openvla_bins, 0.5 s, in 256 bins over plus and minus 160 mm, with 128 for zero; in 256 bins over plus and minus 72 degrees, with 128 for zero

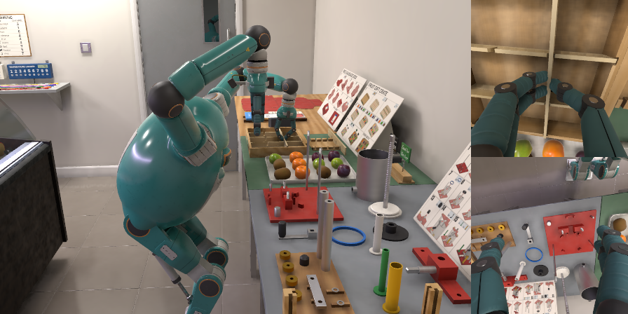R 63 -97 1241, 2 94 33, 6 -33 94, 126, tips 0 -75 146, 12 74 147, -12 74 147. L 223 -92 1986, -8 94 34, 100 6 7, 0, tips 0 7 145, 12 -8 146, -12 -8 146. Base. Camera 629, -2 -94 -33

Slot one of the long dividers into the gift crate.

128 128 128 128 128 128 255 128 128 128 128 128 128 128 128 128 128 133 130 128 128 128 0 128 153 144 128 107 140 128 108 139 128 128 128
